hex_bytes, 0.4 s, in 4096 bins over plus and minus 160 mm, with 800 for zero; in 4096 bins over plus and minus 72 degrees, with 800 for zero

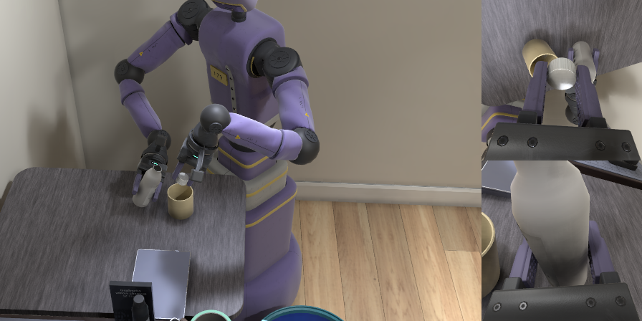R -196 1140 1143, -11 11 -99, -92 -40 5, 41. L -94 1008 1063, -39 92 -3, -91 -38 16, 25. Camera 1211, 2 67 74, 100 -3 0

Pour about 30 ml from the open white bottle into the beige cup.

8177FD7F87C47F964C891683A0280E71C85678CFFF
